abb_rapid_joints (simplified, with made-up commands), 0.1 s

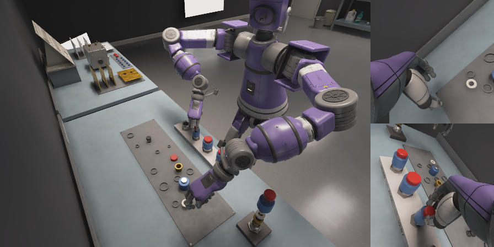R joints 107 40 -127 133 25 -51 82, 351 -44 108, 3 0 -100, 77 64 2, 22, tips 15 27 125, 25 64 126, 6 65 126, -10 42 56. L joints 112 53 -119 81 84 -34 24, 591 310 163, 0 0 -100, -98 17 0, 50, tips 15 -14 125, 24 -79 126, 6 -79 126, -10 -40 66. Torso joints 517. Base. Camera 814 573 789, -41 -64 -65, -83 55 -2
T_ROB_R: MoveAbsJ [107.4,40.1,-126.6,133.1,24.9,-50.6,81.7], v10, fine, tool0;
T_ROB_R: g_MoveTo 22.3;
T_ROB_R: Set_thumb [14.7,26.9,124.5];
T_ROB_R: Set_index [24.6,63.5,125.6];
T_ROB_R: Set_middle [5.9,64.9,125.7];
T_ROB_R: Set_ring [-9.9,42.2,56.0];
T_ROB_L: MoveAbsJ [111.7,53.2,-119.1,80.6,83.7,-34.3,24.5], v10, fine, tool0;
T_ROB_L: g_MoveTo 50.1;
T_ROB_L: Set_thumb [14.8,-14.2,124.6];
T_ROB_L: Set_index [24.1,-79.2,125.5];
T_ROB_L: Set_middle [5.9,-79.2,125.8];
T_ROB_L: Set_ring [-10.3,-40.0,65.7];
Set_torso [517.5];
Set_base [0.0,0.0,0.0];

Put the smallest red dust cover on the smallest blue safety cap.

T_ROB_R: MoveAbsJ [107.3,40.2,-126.4,133.3,25.1,-51.1,82.1], v20, fine, tool0;
T_ROB_R: g_MoveTo 24.0;
T_ROB_R: Set_thumb [14.7,26.0,124.4];
T_ROB_R: Set_index [24.6,65.0,125.5];
T_ROB_R: Set_middle [5.9,66.4,125.7];
T_ROB_L: MoveAbsJ [111.6,53.1,-119.1,80.4,83.7,-34.3,24.4], v10, fine, tool0;
T_ROB_L: g_MoveTo 49.6;
T_ROB_L: Set_thumb [14.6,-14.1,124.5];
T_ROB_L: Set_index [24.1,-79.3,125.5];
T_ROB_L: Set_middle [5.8,-79.3,125.8];
T_ROB_L: Set_ring [-10.4,-40.8,65.4];
